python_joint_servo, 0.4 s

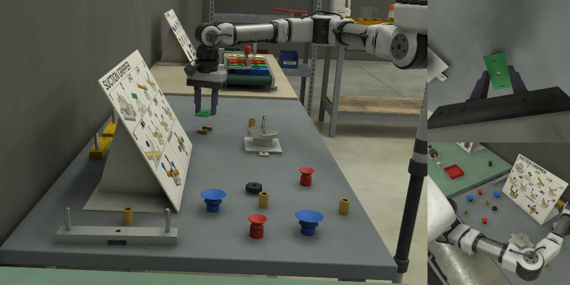R joints 69 91 -93 88 -89 87 -51, 751 -244 70, 0 0 -100, 94 -35 0, 39. Torso joints 629. Base. Camera 718 1227 452, 0 -95 -31, -100 -1 3
arm.servo_j([1.213, 1.584, -1.628, 1.537, -1.557, 1.514, -0.886])
arm.gripper.move(0.039)
torso.move(0.629)
base.move(0.000, 0.000, 0.000)

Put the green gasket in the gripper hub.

arm.servo_j([1.211, 1.595, -1.617, 1.533, -1.545, 1.526, -0.889])
arm.gripper.move(0.000)
